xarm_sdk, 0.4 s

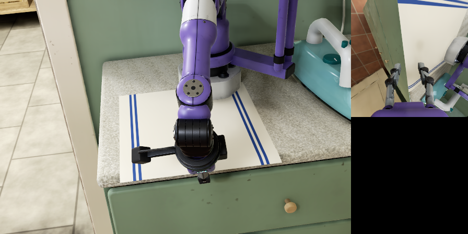R 269 170 853, -51 -33 -79, -57 -56 60, 40. Camera 733 515 1356, -62 -54 -57, -62 78 -6
arm.set_servo_cartesian([269.0, 169.7, 852.5, 142.9, 6.0, -49.8])
arm.set_gripper_position(415)

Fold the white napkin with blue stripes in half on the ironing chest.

arm.set_servo_cartesian([264.1, 163.2, 842.0, 137.9, 5.8, -50.6])
